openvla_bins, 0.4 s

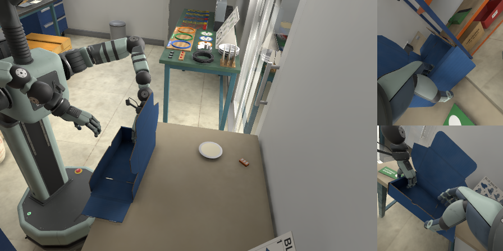R -364 12 911, 0 63 78, 99 13 -11, 60, tips 12 3 104, 18 75 105, 4 76 105, -11 76 103. L -232 58 1139, -9 78 62, 14 -61 78, 40, tips 12 -13 105, 17 -66 105, 4 -66 105, -11 -66 102. Base. Camera 1628, 9 -78 -62

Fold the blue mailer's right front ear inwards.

128 128 128 128 128 128 190 128 128 128 128 128 128 128 128 128 128 128 128 112 123 132 129 120 122 129 128 128 128 128 128 128 128 128 128 128 128 128 141 148 119
